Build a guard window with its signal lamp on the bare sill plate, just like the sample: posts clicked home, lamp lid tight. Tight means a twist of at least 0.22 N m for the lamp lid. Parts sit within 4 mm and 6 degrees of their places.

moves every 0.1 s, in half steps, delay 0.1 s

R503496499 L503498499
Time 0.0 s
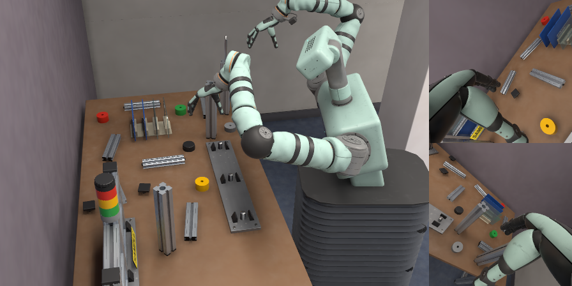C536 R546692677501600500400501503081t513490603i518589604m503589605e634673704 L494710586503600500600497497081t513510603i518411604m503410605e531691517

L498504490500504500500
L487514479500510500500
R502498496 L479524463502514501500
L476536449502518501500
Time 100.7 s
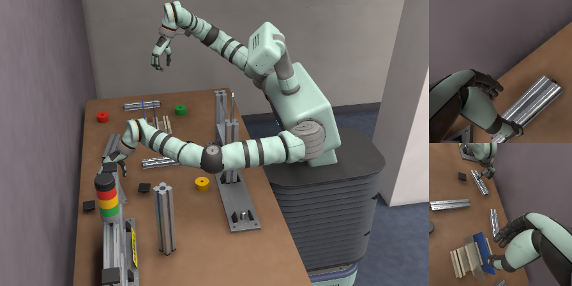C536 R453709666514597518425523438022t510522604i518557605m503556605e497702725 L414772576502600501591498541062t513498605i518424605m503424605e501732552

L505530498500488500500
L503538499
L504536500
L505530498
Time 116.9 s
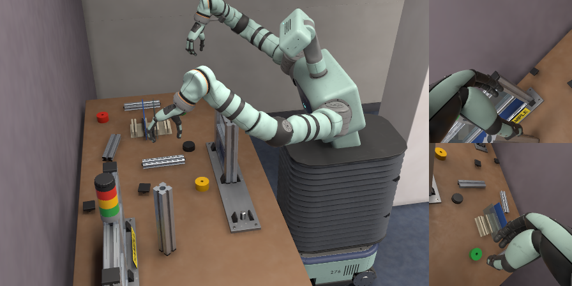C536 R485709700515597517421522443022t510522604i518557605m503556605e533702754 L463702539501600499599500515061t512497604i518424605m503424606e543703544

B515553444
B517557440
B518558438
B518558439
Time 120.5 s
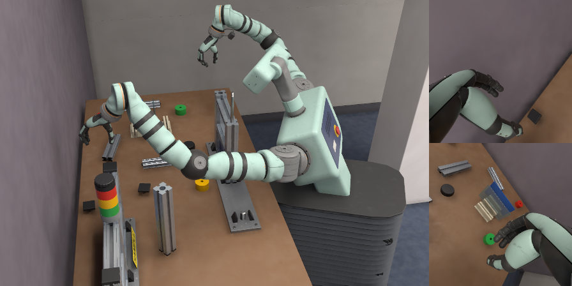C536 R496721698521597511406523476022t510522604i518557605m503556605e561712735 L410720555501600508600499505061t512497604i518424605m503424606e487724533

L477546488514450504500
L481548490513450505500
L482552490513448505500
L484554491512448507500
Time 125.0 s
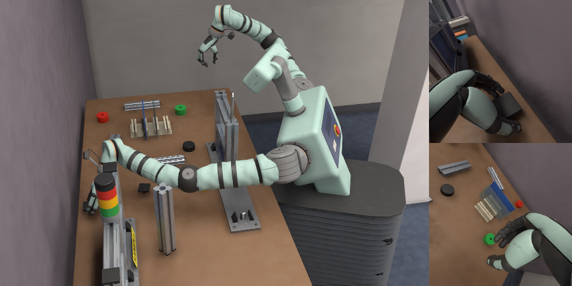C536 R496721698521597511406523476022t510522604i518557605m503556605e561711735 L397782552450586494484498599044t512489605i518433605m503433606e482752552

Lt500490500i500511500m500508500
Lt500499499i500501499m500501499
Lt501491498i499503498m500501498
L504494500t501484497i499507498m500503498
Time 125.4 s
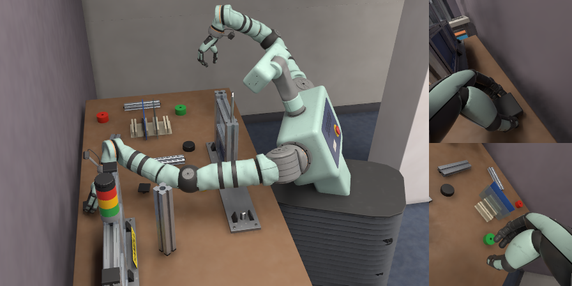C536 R496721698521597511406523476022t510522604i518557605m503556605e561711735 L397782552450586494484498599037t512488605i518438606m503438606e482752552

L504476500t501483497i499509498
L506458501500502500500t501483497i500511498m500506499
L512454503500512500500i500512498m501507499
L518458503500524500500
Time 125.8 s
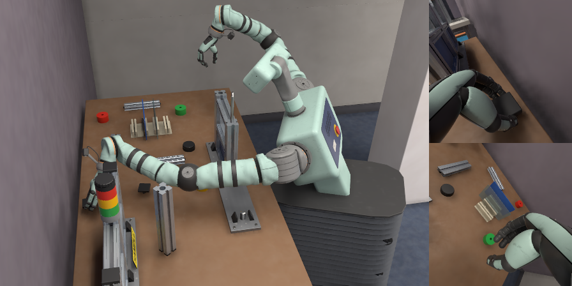C536 R496721698521597511406523476022t510522604i518557605m503556605e561711735 L397776553450587495486498599035t512485604i518437605m503438605e482751550

L530458506500532500500
L543454512500540500500
L553452518500548500500
L560450521501552498500e522504427
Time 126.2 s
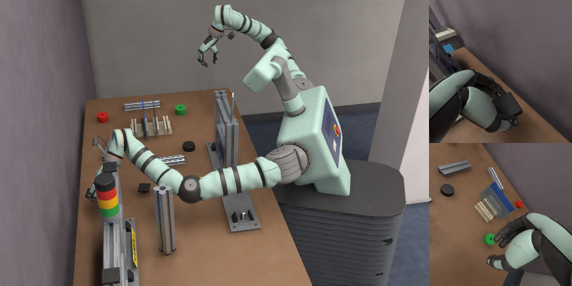C536 R496721698521597511406523476022t510522604i518557605m503556605e561711735 L404767555450586508513499599035t512485604i518438605m504438606e486755535

L564452527501552498500e524494434
L566456530501554498500
L567458533501554498500
L567460533501554498500
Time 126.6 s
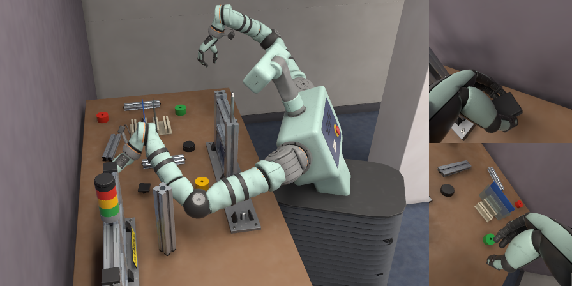C536 R496721698521597511406523476022t510522604i518557605m503556605e561711735 L417757562457586527551499586035t512485604i518438605m504438606e492753520

L566460534501554498500
L565460536501554498500
L564462538501554498500
L563466540501554498500
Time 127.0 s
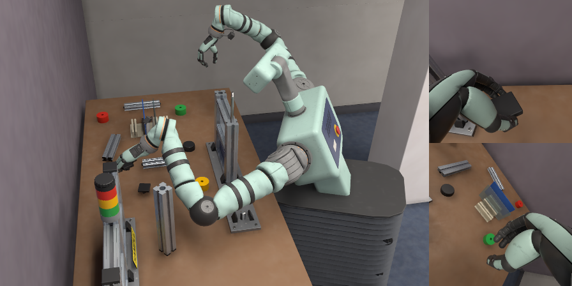C536 R496721698521597511406523476022t510522604i518557605m503556605e561711735 L431750570471587541581499559034t512485604i518438605m504439606e496752513

L563466542501554498500e503510499
L562464544501556498500e497510507
L560464543501554498500e493506510
L559466545501554498500e489504515
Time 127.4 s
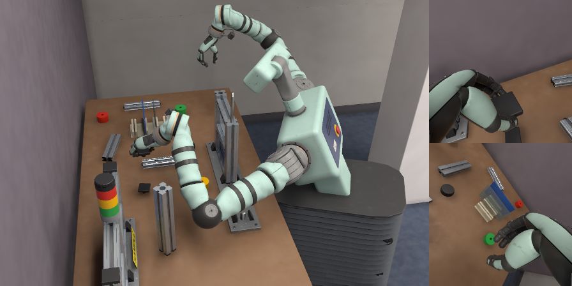C536 R496721698521597511406523476022t510522604i518557605m503556605e561711735 L445743579490587548598499522034t512485604i518438605m504439606e497752513

L558464547503554499500e484502522
L560462547503556499500t503483497m500506498e482500527
L560464549501556498500e479498534
L557464550501554498500e476496542
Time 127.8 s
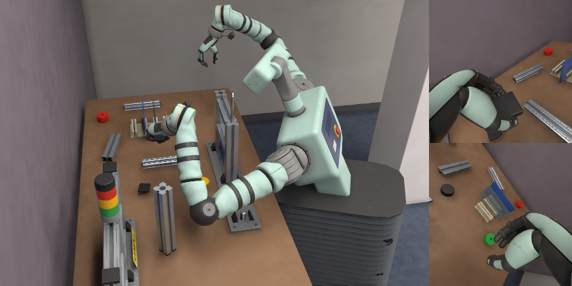C536 R496721698521597511406523476022t510522604i518557605m503556605e561711735 L457736589510587548598499481034t513485604i518438605m504439606e493751517

L554466551501554498500e473494547
L554466553501552498500e474490552
L551468554501542498500e476486551
L549468553503530499500e479484550
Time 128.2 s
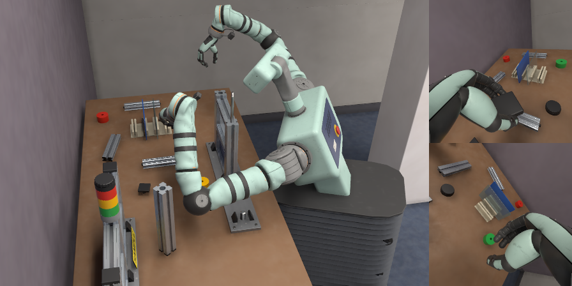C536 R496721698521597511406523476022t510522604i518557605m503556605e561711735 L469729601529587540584498445034t513485604i518438605m503440605e488747527

L552468557503516499500e480476548
L554466562e482468547
L547468557e487468547
L536474543e491476542
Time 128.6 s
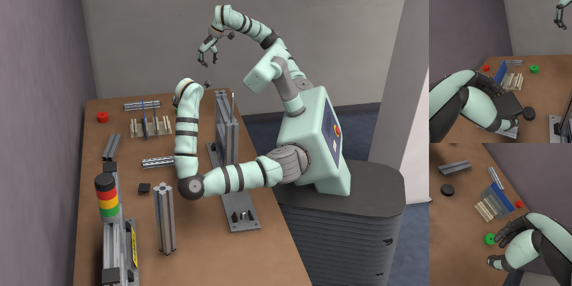C536 R496721698521597511406523476022t510522604i518557605m503556605e561711735 L479723614533587537577498437034t513485604i518438605m503440605e484740537

L521484522e494490524
L507494505
Lt500486497i499509498m500504499
L501496498t500488498i499508499m500503499
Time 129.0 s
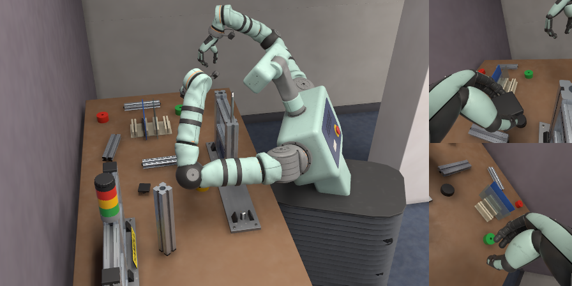C536 R496721698521597511406523476022t510522604i518557605m503556605e561712735 L483720619533586538578498437034t513485604i518438605m503440605e484738539

hold
hold
L501496498
hold
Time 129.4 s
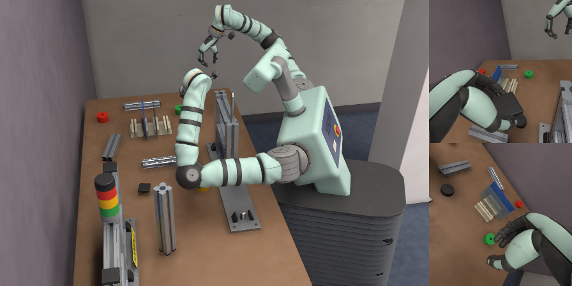C536 R496721698521597511406523476022t510522604i518557605m503556605e561712735 L483720619533586538578498437034t513485604i518438606m503439605e483738539

hold
hold
R505490498 L503490499499500502500e504488491
R508474497501500503500e502480496 L507474499e519450467
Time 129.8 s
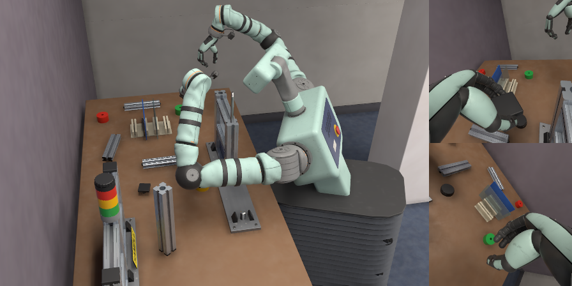C536 R496721698521597511406523476022t510522604i518557605m503556605e561711735 L482720619533587538577498437034t513485604i518438606m503439605e484736539

R508458497e509460493 L510458498501500503500e533422453
R510446496e511446489 L509446495t501487498i499509498e538414457
R508440497e505444487 L506442496t501485497i499510498m500504499e535418469
R501448498e503448488 L501448498t502483497i499512498m500505499e530428480
